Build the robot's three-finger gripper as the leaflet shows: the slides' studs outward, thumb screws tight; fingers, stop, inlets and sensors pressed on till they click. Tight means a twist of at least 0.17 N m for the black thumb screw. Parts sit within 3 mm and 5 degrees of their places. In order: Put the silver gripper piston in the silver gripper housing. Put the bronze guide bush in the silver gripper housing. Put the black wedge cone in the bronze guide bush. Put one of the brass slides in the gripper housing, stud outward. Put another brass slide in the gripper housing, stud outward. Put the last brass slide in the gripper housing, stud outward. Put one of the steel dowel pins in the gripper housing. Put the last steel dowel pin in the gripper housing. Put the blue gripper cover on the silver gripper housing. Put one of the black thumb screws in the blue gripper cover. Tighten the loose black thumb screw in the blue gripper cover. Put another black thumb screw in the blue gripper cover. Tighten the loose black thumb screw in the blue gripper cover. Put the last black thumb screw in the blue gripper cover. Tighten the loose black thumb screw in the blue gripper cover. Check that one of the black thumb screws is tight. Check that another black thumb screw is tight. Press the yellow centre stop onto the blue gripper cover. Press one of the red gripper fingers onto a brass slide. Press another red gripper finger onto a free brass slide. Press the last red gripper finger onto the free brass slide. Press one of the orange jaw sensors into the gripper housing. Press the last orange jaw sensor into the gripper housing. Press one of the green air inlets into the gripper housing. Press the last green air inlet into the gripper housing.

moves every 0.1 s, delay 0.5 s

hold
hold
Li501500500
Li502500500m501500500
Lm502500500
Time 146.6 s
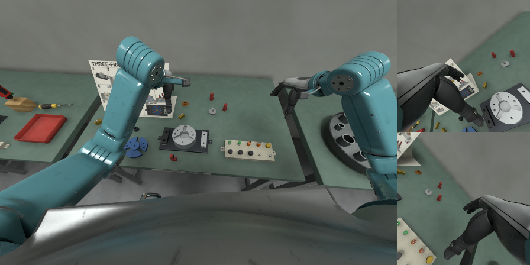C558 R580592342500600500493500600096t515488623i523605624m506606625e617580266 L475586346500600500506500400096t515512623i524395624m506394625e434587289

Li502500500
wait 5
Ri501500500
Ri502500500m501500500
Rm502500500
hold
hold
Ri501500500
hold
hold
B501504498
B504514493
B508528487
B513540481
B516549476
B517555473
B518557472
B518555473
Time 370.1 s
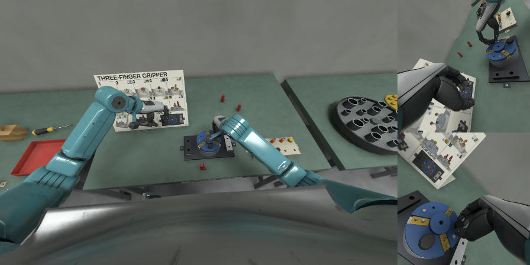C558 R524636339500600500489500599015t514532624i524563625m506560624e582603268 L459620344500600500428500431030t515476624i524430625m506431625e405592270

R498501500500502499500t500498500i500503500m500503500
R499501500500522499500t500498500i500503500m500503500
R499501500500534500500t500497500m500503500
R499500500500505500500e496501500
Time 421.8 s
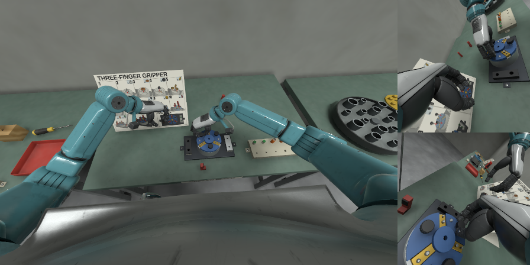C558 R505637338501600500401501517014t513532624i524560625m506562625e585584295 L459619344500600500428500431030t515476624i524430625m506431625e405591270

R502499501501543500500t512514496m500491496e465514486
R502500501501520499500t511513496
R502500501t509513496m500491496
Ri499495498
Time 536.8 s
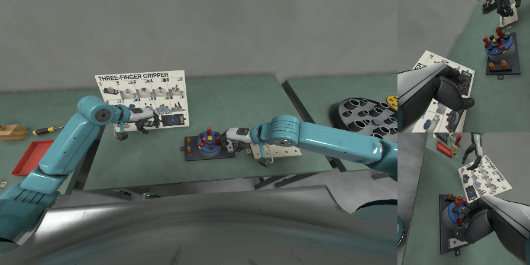C558 R538624315499600500420499560028t515525624i524568625m506568626e623566271 L450619335500600500434501425030t515476624i524430625m506431625e397591260

R541519520500505500500
R529520519500504500500
R514519515
R503515509
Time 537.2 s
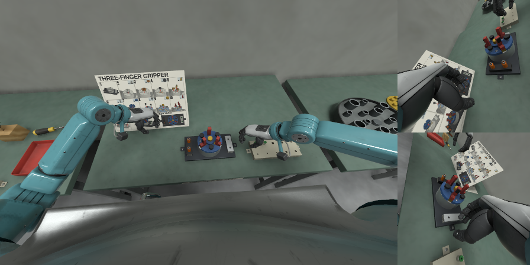C558 R558630322500600500425500566028t515525624i524568625m506568626e630557264 L450619335500600500434501425030t515476624i524430625m506431625e397591260

R499509505
hold
R500502501
R500501500
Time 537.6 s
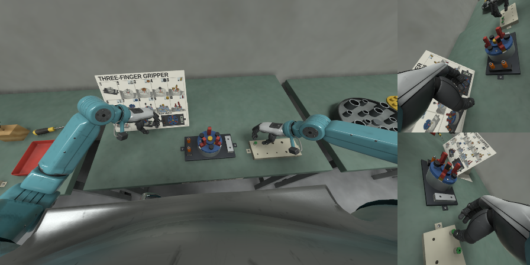C558 R575638330499600500430500572028t515525624i524568625m506568626e631556263 L450619335500600500434500425030t515476624i524430625m506431625e396591260

hold
hold
hold
R500506499
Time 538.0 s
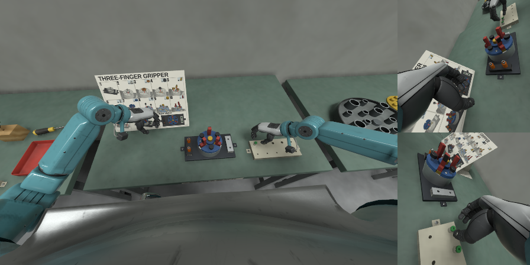C558 R576642333499600500431500572028t515525624i524568625m506568626e629559265 L450619335500600500434500425030t515476624i524430625m506431625e397591260

R500513498
R500517498
R500517500501500499500
R500516500
R500513500
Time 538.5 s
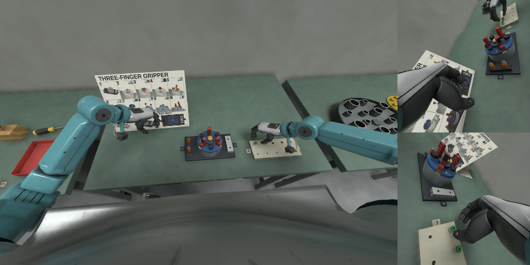C558 R576643333499600500431500572028t515525624i524568625m506568626e629559265 L450619335500600500434500425030t515476624i524430625m506431625e397591260

R500507500
hold
hold
Rt500503500i500497500m500497500
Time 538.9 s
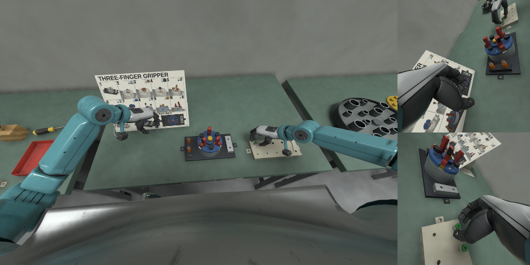C558 R576649333500600500431500572028t515525624i524568625m506568626e627562266 L450619335500600500434500425030t515476624i524430625m506431625e397591260

Rt500505500i500495500m500495500
R500500500m500495500
Rt500504500i500495500m500494500
Rt500504500i500495500m500494500
Ri500495500m500494500
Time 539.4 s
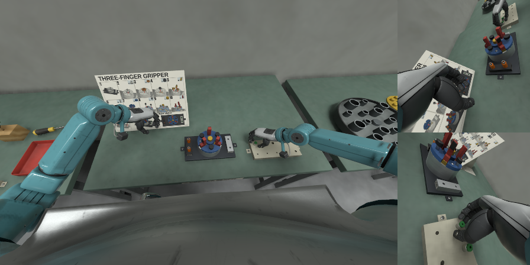C558 R576652332500600501431500572028t515525624i524568625m506568626e626564266 L450619335500600500434500425030t515476624i524430625m506431625e397591260

Rt500504500i500495500m500494500
Rt500504500i500495500m500494500
Rt499500500i500495500m500500499
R500498500
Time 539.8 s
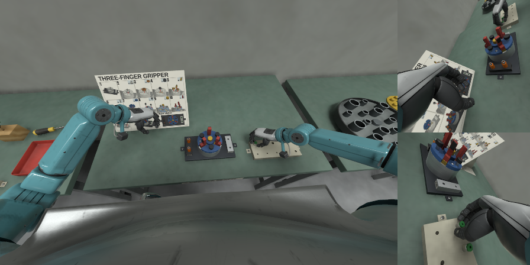C558 R576652332500600501431500572017t515530624i524562625m506562626e626564266 L450619335500600500434500425030t515476624i524430625m506431625e397591260

R500495499t500505498i499498499m500496498
R500492500t501511497i499498498m500493498
R500490500
R500490500i499497499
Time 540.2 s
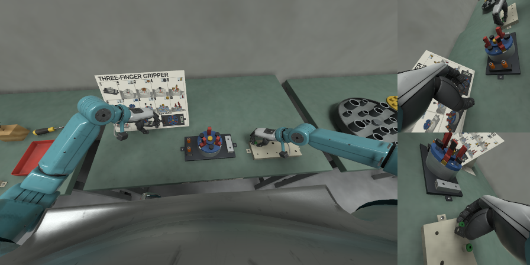C558 R576652333500600501431500572009t516533625i524557626m507557627e626564266 L450619335500600500434500425030t515476624i524430625m506431625e397591260

R500490500t501508498
R501494500i499496499
R500497500
hold
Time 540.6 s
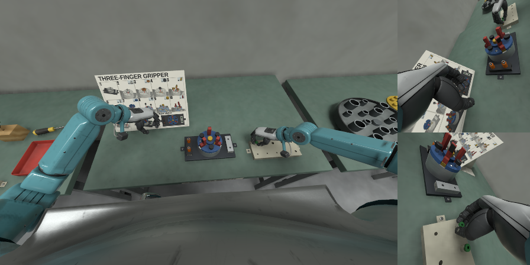C558 R576650332500600501431500572008t515534624i524556625m507556626e627563266 L450619335500600500434500425030t515476624i524430625m506431625e397591260

hold
hold
R492499502499498499500
R482497504498495498500
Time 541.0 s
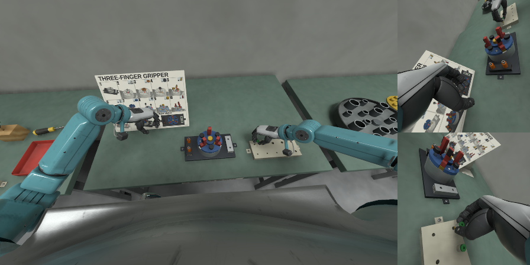C558 R576647332500600501431500572007t516534624i524556625m507556626e628561265 L450619335500600500434500425030t515476624i524430625m506431625e397591260

R469494507497491496500e488509519
R459492509497489493500e482512527
R451490511496487492500
R448490511495486492500
R450491511495486493500
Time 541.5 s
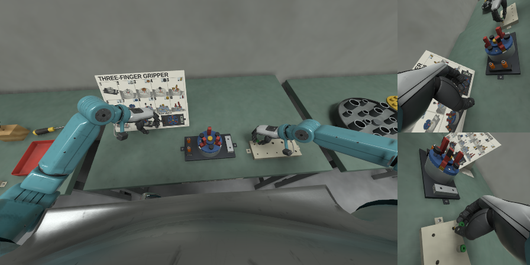C558 R575646333501600500430500571007t516534624i524556625m507556626e628562266 L450619335500600500434500425030t515476624i524430625m506431625e396591260

R455495510495487494500
R470503507497491496500
R486511503
R497512501
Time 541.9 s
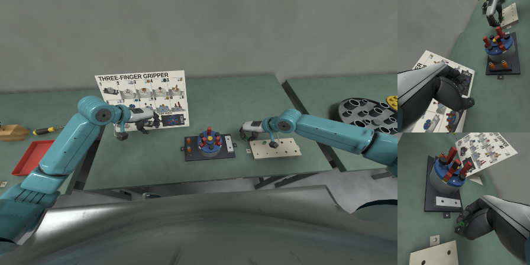C558 R559644336509599496420510560007t516534624i524556625m507556626e620567276 L450619335500600500434500425030t515476624i524430625m506431625e397591260

R499507500500500500500
hold
R500501500
hold
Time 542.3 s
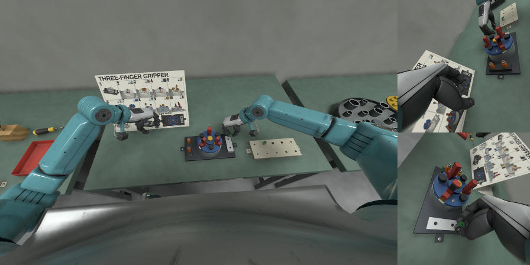C558 R542642340519598492412521544007t516534624i524556625m507556626e607572290 L450619335500600500434500425030t515476624i524430625m506431625e397591260

hold
hold
hold
R500503500
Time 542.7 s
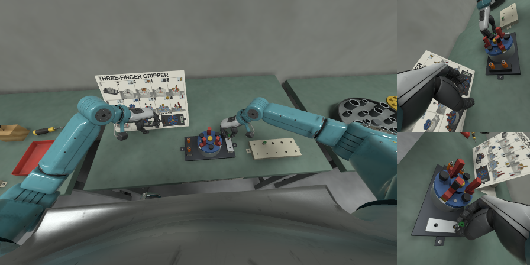C558 R541645340520598492412521543007t516534624i524556625m507556626e605574290 L450619335500600500434500425030t515476624i524430625m506431625e397591260

R501506499499500500500
R501506499
R500504500
R497502501
R496502501
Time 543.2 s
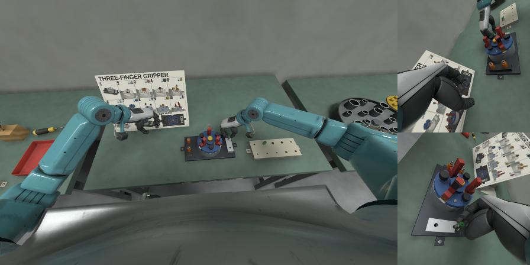C558 R541645341520598492412521543007t516534624i524556625m507556626e605574290 L450619335500600500434500425030t515476624i524430625m506431625e397591260

R496502502t500510497
Rt500509498m499495498
R500501500503500505500
R503501498505500510500
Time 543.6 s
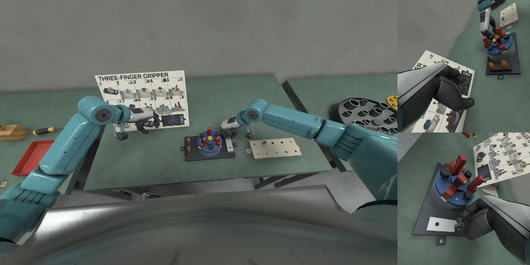C558 R541647340520598491412522543007t516534624i524556625m507556626e604575290 L450619335500600500434500425030t515476624i524430625m506431625e397591260

R506502496506500513500t501509497
R507503496506500513500t501511496m500494497
R505502498504500508500t501509497m500495498
hold
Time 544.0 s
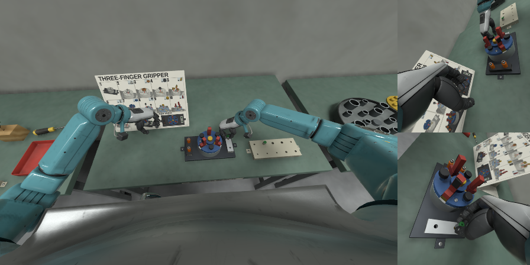C558 R540648341520598491412522543007t516534624i524556625m507556626e603575291 L450619335500600500434500425030t515476624i524430625m506431625e397591260

R500501500t500508498
R500502500
hold
hold
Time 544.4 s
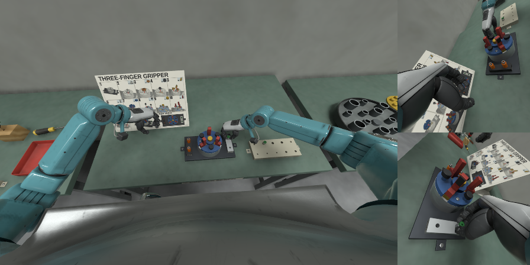C558 R541649340504600499410504544007t516534624i524556625m506556626e609576284 L450619335500600500434500425030t515476624i524430625m506431625e396591260

hold
R500502500t501510497m499494497
R500504500
R500505500i499495498
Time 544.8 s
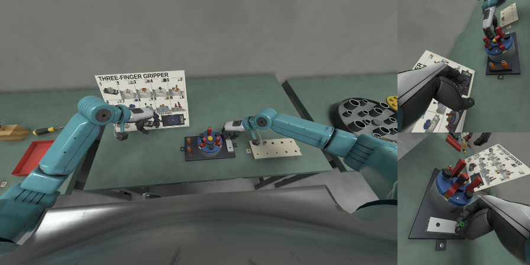C558 R542649340501600500410501544007t516534624i524556625m507556626e610576283 L450619335500600500434500425030t515476624i524430625m506431625e397591260

R500506500t501511496m500494497
Rt501513496i499495498
Rt501515495i499495498m500494498
hold
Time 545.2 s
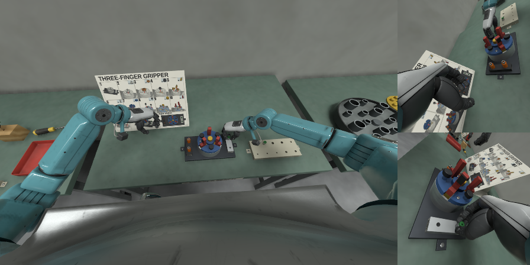C558 R542650340501600500410501544007t516534624i524556625m507556626e610576283 L450619335500600500434500425030t515476624i524430625m506431625e397591260

hold
Rt500511497i499497499m500496498
R501503500t500509498i499498500m500497499
R501502500t500507498i499499500m500498499
R500502500t500506499
R500501500t500505498m500498499
R500499500t500504499
R500496500i500499500
